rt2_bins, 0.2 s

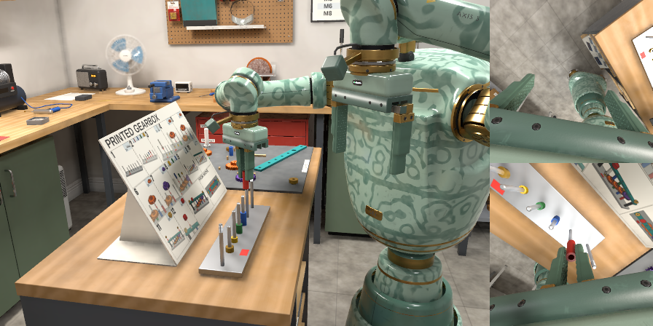R 460 -125 129, 0 0 -100, 25 -97 0, 14. L 486 305 295, 0 0 -100, 0 -100 0, 110. Base. Camera 932 771 490, -44 -84 -31, -88 47 -3

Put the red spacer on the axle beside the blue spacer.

0 128 128 123 128 128 128 255 128 128 128 128 128 128 0 128 128 128
